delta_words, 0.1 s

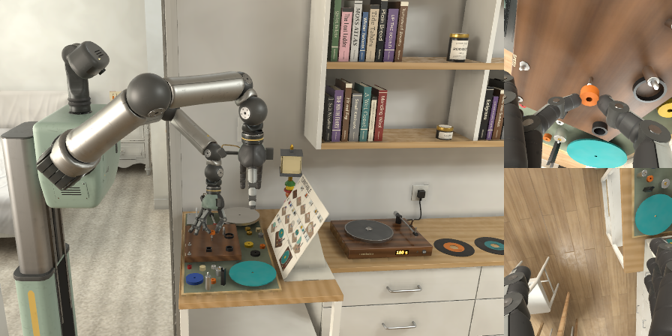R 8 501 1278, 0 100 0, -3 0 100, 126, tips 0 -75 145, 23 74 147, 0 74 147, -23 74 147. L -142 864 1791, -1 97 -25, 86 13 48, 16, tips 0 19 145, 23 -86 142, 0 -15 146, -23 -82 143. Base. Camera 954, 1 32 95, 100 -2 0

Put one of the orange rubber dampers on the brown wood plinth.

R right 0 L left 1 down 1 near 1 tipright 3 close 15t500495498i500495496m500507498r500500500 B500500500
